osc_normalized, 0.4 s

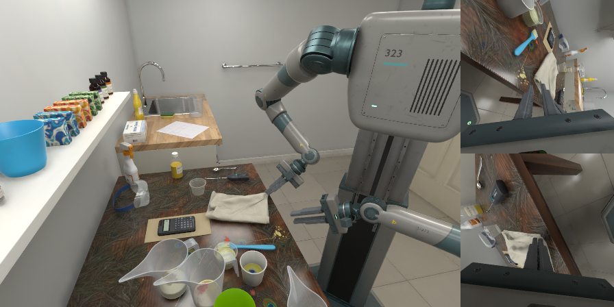R 27 -398 830, 46 -54 -71, 3 81 -59, 2. L 161 -216 881, 8 -86 -50, -4 -50 86, 20. Camera 862 -37 1508, -73 -50 -46, -56 83 0

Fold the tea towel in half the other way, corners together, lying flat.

[0.072, 0.035, -0.008, 0.000, 0.000, 0.000, 0.97, 0.000, 0.000, 0.000, 0.000, 0.000, 0.000, 0.69]
